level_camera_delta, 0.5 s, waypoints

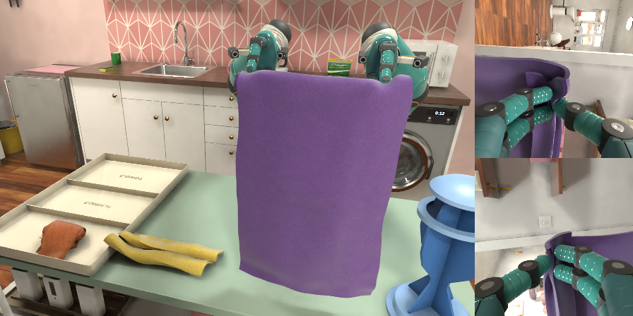R 27 118 643, -28 21 -94, 6 98 20, 2, tips 0 -11 144, 12 9 144, -12 7 144. L 245 118 578, -28 20 -94, -6 -98 -20, 0, tips 0 7 143, 12 -10 145, -12 -9 145. Base. Camera 1408, 0 41 91, 100 -1 0

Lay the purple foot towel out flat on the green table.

R501533503500500500498t500521488i500485493m500487493 L501535503500500500500t500482490i500516492m500516492 B500500500
